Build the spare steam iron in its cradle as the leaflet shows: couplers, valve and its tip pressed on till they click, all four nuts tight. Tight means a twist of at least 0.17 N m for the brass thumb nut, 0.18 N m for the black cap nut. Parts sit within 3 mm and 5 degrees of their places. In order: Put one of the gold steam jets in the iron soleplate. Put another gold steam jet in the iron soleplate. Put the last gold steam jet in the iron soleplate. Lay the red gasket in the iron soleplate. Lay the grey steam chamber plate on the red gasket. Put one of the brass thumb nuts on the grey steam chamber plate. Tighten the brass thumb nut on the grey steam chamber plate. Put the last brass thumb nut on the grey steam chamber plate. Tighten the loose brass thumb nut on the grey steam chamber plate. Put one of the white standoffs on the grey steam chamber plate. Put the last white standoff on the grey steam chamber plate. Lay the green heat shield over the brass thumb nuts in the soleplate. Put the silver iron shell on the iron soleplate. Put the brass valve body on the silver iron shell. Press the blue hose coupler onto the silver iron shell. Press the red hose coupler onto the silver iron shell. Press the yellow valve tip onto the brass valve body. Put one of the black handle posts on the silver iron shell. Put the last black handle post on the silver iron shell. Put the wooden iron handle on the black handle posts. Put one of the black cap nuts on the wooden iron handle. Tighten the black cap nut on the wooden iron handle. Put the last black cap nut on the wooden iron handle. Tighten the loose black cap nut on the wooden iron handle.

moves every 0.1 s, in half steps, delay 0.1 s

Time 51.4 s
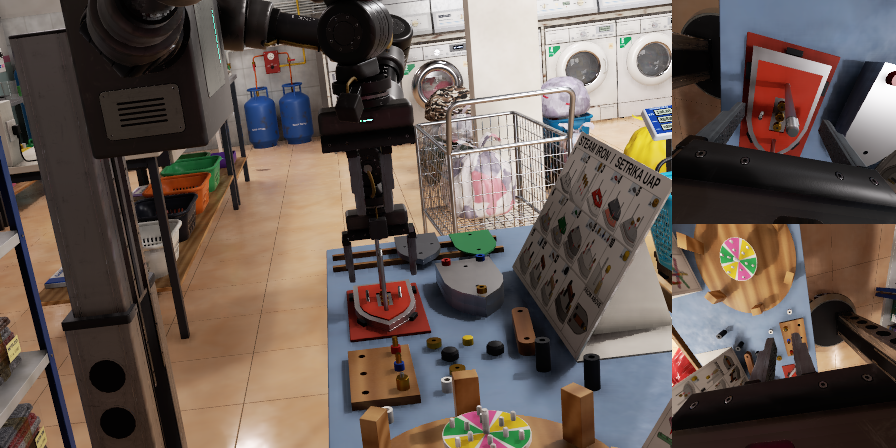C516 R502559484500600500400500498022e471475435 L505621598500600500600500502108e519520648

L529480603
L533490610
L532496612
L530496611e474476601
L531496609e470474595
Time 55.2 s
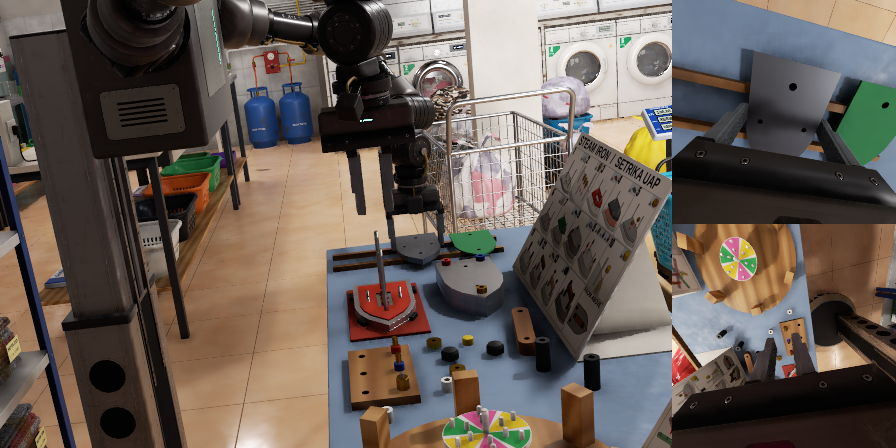C516 R503559484500600500400500498022e471475435 L526634665500600500600500501094e502520701

L493434474
L486416454e516446495
L482410432
L477410418
L472414411
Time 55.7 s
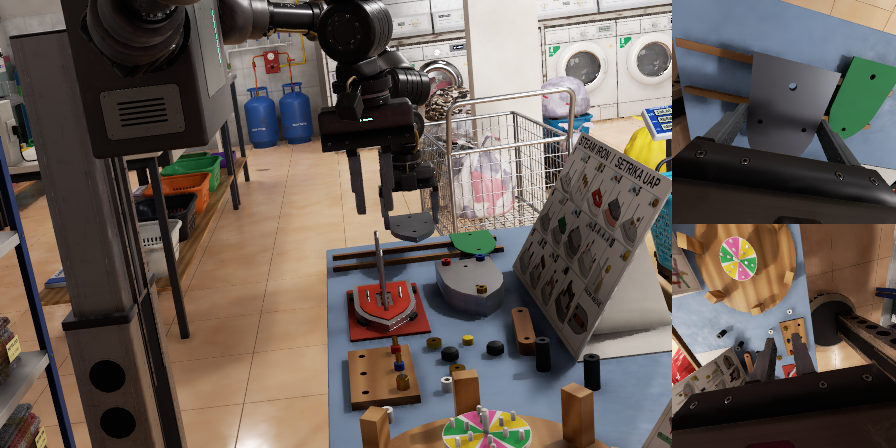C516 R502559484500600500400500498022e471475435 L523617656500600500600500501094e504510701

L470418410
L469428409
L467436399e543462423
L466448392500498500500e545470406
L466460383e543482392
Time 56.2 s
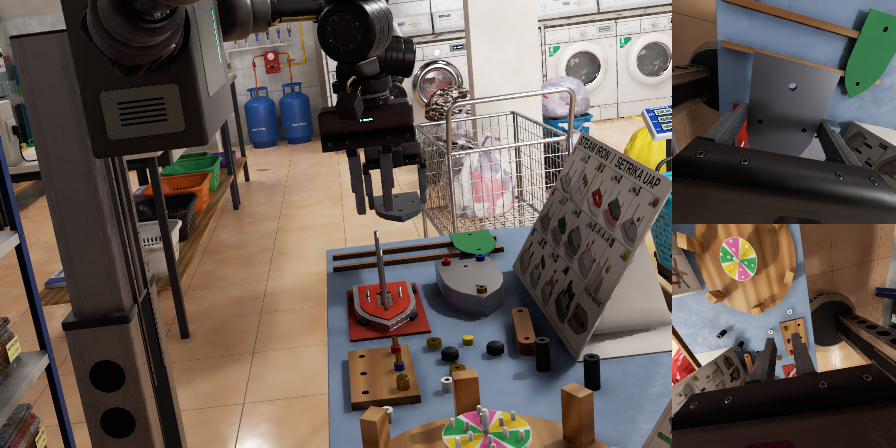C516 R503559484500600500400500498022e471475435 L516599633500600500600500501094e513501688

L465476382e538494384
L465486382e531500381
L465494387e523508383
L466494396e514506388
L472504415e507510409
